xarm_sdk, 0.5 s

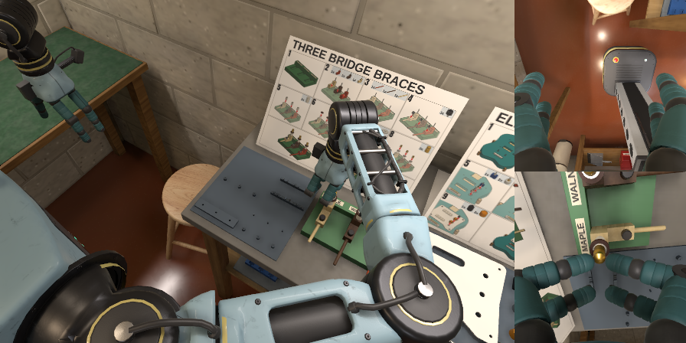R 517 -288 945, 0 0 -100, -99 10 0, 9, tips 19 -13 109, 19 12 109, -19 12 109, -19 -12 109. L 318 250 1047, 0 0 -100, 0 -100 0, 112, tips 19 66 131, 19 -66 131, -19 -66 131, -19 66 131. Base. Camera 93 -344 1553, 51 29 -81, 52 -86 2
right.set_servo_cartesian([517.3, -287.5, 945.2, -179.9, 0.0, -95.9])
right.set_gripper_position(68)
right.move_thumb(18.6, -12.6, 109.0)
right.move_index(18.6, 12.5, 109.0)
right.move_middle(-18.6, 12.3, 108.6)
right.move_ring(-18.6, -12.5, 108.7)
left.set_servo_cartesian([318.3, 249.9, 1047.0, 179.9, 0.1, 0.0])
left.set_gripper_position(850)
left.move_thumb(18.6, 66.1, 131.0)
left.move_index(18.6, -66.1, 131.0)
left.move_middle(-18.6, -66.1, 131.0)
left.move_ring(-18.6, 66.1, 131.0)
base.move(0.0, 0.0, 0.0)

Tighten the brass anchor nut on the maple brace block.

right.set_servo_cartesian([510.2, -287.6, 944.6, -180.0, 0.0, -73.8])
right.set_gripper_position(67)
right.move_index(18.6, 12.9, 109.0)
right.move_middle(-18.6, 12.5, 108.7)
right.move_ring(-18.6, -11.9, 108.5)
left.set_servo_cartesian([318.4, 249.9, 1047.0, 180.0, 0.1, 0.0])
base.move(0.0, -0.1, 0.0)
